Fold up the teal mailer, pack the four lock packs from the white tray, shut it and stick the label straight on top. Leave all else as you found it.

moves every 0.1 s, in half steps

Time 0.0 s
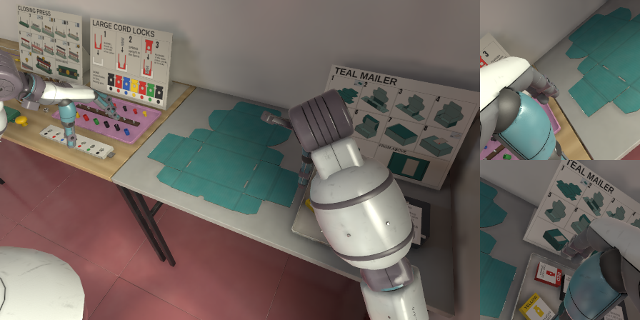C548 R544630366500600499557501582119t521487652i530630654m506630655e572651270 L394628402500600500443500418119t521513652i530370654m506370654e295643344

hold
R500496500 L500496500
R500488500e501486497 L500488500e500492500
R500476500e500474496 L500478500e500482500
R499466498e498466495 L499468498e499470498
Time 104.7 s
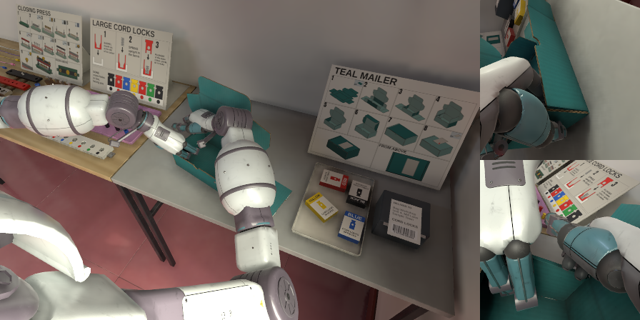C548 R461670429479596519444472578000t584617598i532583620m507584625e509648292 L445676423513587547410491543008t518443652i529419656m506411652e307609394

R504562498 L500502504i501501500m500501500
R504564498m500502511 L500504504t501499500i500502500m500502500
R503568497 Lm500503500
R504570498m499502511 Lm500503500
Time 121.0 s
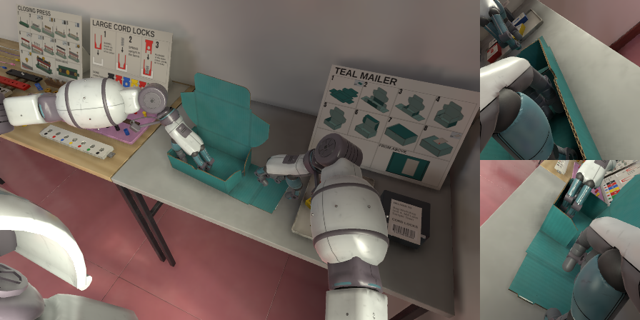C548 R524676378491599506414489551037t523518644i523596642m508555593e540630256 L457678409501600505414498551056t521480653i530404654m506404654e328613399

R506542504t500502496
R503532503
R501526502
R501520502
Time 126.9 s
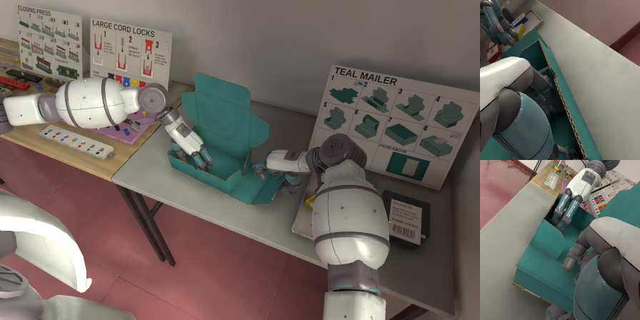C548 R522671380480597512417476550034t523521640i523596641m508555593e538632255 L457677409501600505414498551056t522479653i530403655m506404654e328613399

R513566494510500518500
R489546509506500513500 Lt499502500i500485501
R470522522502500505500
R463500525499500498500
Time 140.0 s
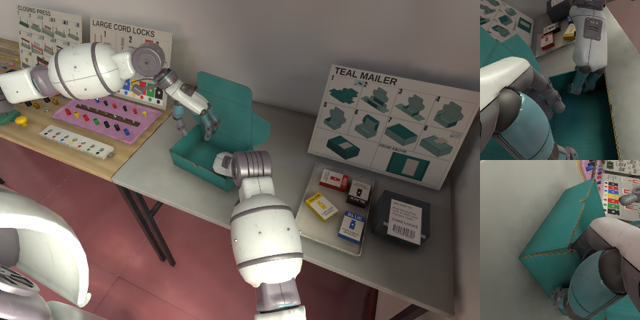C548 R495676397531583547415503552003t521548650i530572653m505571653e518650252 L462650419497600494402498518056t521480653i530404655m506404654e329602405

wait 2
Lt519493501i501488500m500494502
Lt552466491i503462494m500475503
Lt564439472i506435477m500446497
Lt543422452i506442471m500429481
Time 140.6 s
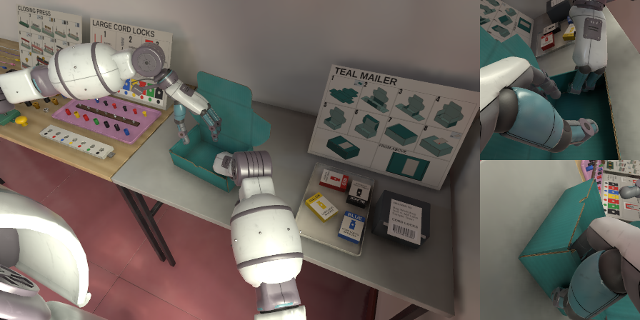C548 R495676397531583547415503552003t521548650i530572653m505571653e518650252 L462650418497600494402498518060t575448645i533362648m506374658e329602405

Lt498423445i504466478m501443475
Lt483452464
Lt491483486i501493493m500485487
Lt499498499i500505503m500497497
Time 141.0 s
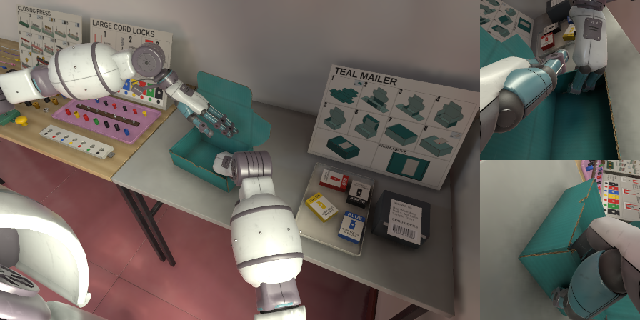C548 R495676397531583547415503552003t521548650i530572653m505571653e518650252 L462650418497600494402498518033t578375592i537327625m506316632e329603405

Lt503503502i498533514m500521512
Lt502504504i497559511m500555517
Lt502505505i497556500m500568505
Rt510529486 Lt502504504i498535491m500551493
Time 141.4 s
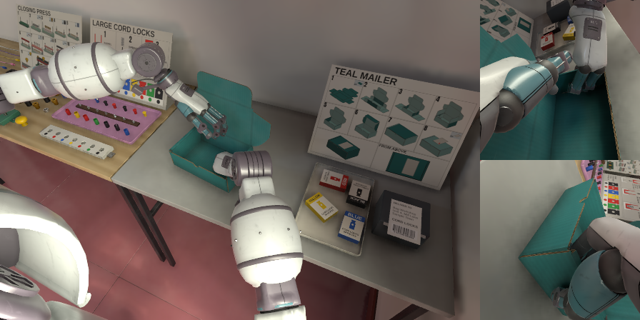C548 R495676397531583547415503552003t521548650i530572653m505571653e518650252 L462650418497600494402498518000t582380596i534385636m506370647e329603405

hold
Li500505497m500508496
Lt501501500
L506506499499500498500i500507497m500508496
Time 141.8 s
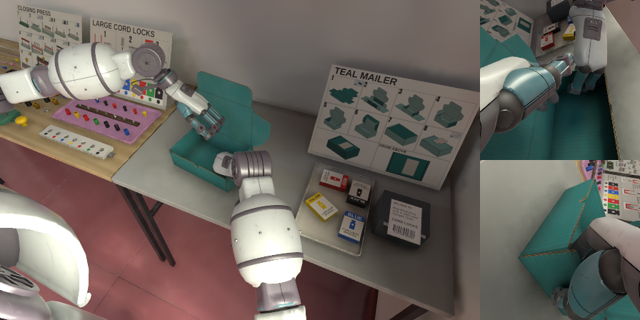C548 R495676397531583547415503552003t521548650i530572653m505571653e518650252 L462650418497600494402498518000t583382598i533399630m506395638e329603405

R499508498503502497500 L534522494496500482500i499516492m500518490
R499508498508502494500 L566540486494502466500i499516491m500517490
R497508499510500493500 L585550480491502465500t499500500i500505498m500505497
R498508496510500493500 L594542474492500473500t497499500i500505497m500505497
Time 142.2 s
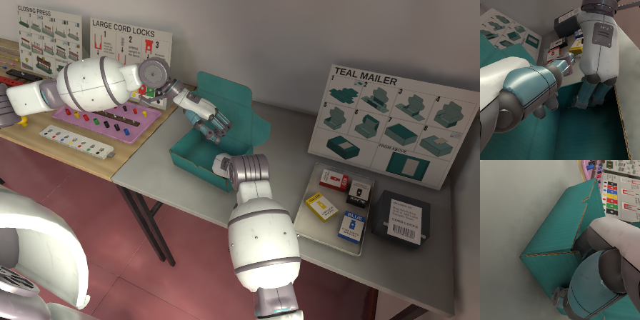C548 R495676397534580550415503553003t521548650i530572653m505571654e517650249 L471655417511599490403513519000t583382598i532415621m506412628e333612401

R498510496510500493500 L599534467495500485500t501500500i500502498m500503499e568540486
R498510496510500493500 L593532464497500493500t501500500i500502498e573526492
R499508498508500494500 L568538470
R499508498 L537546484
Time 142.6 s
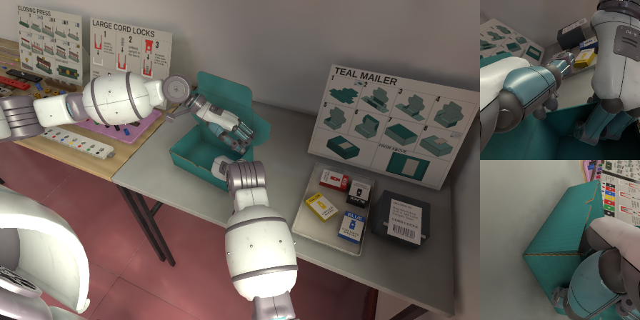C548 R495676397537575555415503553003t521548650i530571653m505571654e515651246 L492663409520597486404523519000t583382598i532417620m506415627e347618399

R498508501498500496500 L511544495
R498508501497500493500 L502530499
R496510502495500489500 L498524501
R496510502495500489500 L498532501
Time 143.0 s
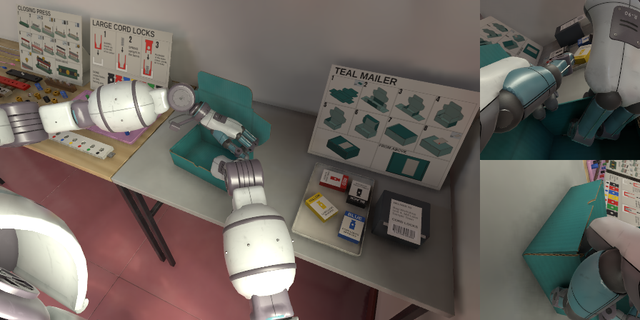C548 R495676397539575554415506553003t522548651i531571653m505571654e515651248 L493668409522597487405524519000t583382598i532417620m507415626e348621397

L498538501
L498544501m500500503
L498548501
L498552501m500500505
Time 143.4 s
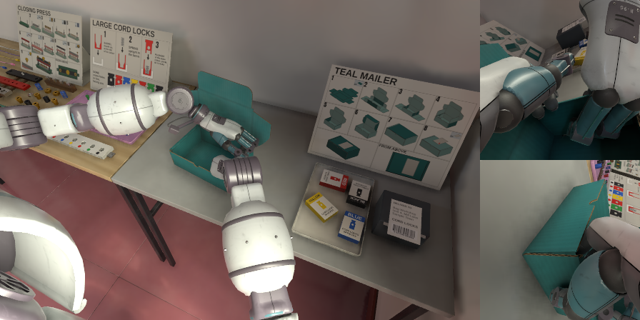C548 R495676397540575553415509552003t522548651i531571653m505570653e516651249 L494669409526596488406527519000t583382598i532417620m507414623e348623395

Lm500500507
Lm500501508
L497548499m500501509
Rt510530486m502486493 Lm500502509
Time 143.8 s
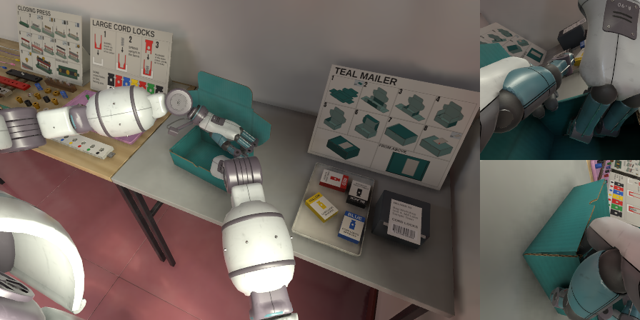C548 R495676396540575552415509552003t521548651i531572653m505570654e516651249 L494669409527595488406529519000t583382598i532417620m507414624e347624395

Lm500502509
hold
Rt507519493i499488496m501491496 L499550498m500502508
R496510502t501503499i500498499m500498499 L499556498
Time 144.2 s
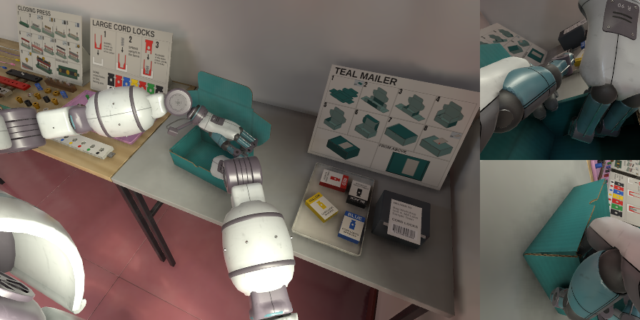C548 R495676396540575552415509553004t521548651i531572654m505571654e516651249 L494669409528595488406530518000t583382598i532417620m507415626e347624395

Rt500501500i500499500m500499500 L499560498m499502508
Rt500501500 L499564498
L499568498
L499570498
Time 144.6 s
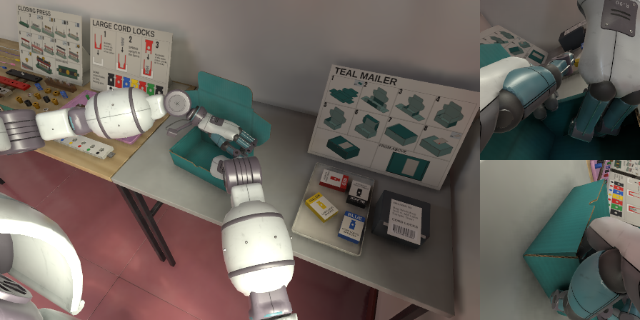C548 R495676396540576552415508553007t520545652i531573654m505572655e515651249 L493670409529595489407531519000t583382598i532417620m507414628e346625394

Rt501503499m500498499 L499572498m499503506
Rt501504499i500498499
Rt501504498m500498498
Rt502505498m500497498 Lm499504506
Rt502500500i499501500m501499499
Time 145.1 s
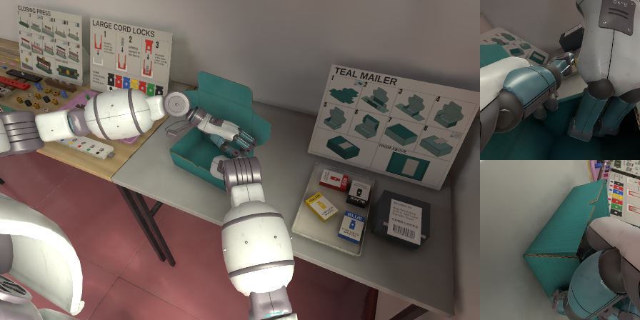C548 R495676396540576552415508553007t521545651i530574654m506572654e515651249 L493670409531594489407533519000t583382598i532417620m507414627e346625393

Rt502503500i499497499m501497499 Lm499504505
Rt502511497i499491497m501495498
Rt502520493i499486495m501492497 Lm499505505
Rt502518494i500488496
Rt501515496i500490497m500494498 L500568500
Rt501512496i500492497m500495498 L497550499
Rt501508497i500494498m500496498 L497524499m500505505
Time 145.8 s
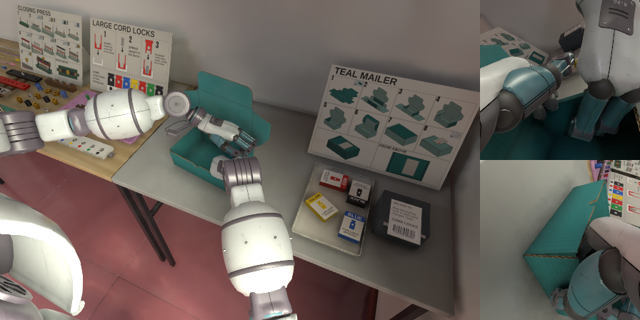C548 R495676396540575552415508553004t521547652i530572654m506571654e515651249 L493670409531595489407532519000t583382598i532417620m507415627e346625394

Rt500504499i500497499m500498499 L499500498m500506504e518468525
Rt500501500i500501500m501500500 L499478498i500496503m500501505
Rt500500499m500501500 L489456500497502514500i501485509m500491511
Rt500500499i500501500m500501500 L478436505502506510500i501483509m500478509
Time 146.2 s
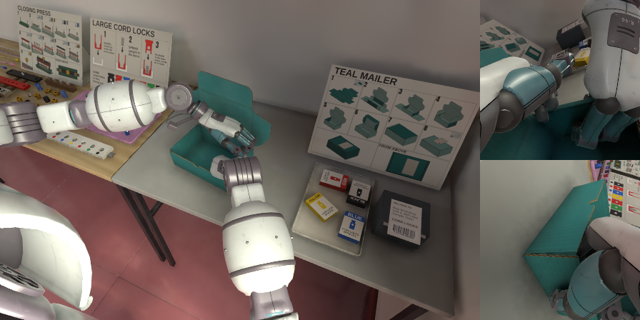C548 R495676397540575552415508552007t522545652i530573654m506572654e515651249 L492665409523597487405525519000t583382598i533411625m506414637e346620398

Rt500499500i500501500m500501500 L454434514505512507500m500482502
Rt500498500i500502500m500503500 L433442521507518506500m500489496
Rt500493501i500507500m500508500 L418448527509520505500i500499500
Rt500488501i500512500m500511500 L420448526511522504500e446454517
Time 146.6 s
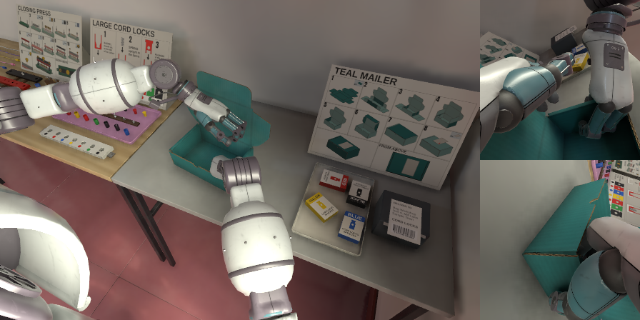C548 R495676397541574553415509552014t522542652i530576654m506576654e515651249 L480651413519598491407520530000t583382598i533399630m506395638e338612402

Rt500487501i500517500m500512500 L442468517506516504500
Rt500488501i500518500m500511501 L475488507
Ri499514499m500507500
Ri499508500
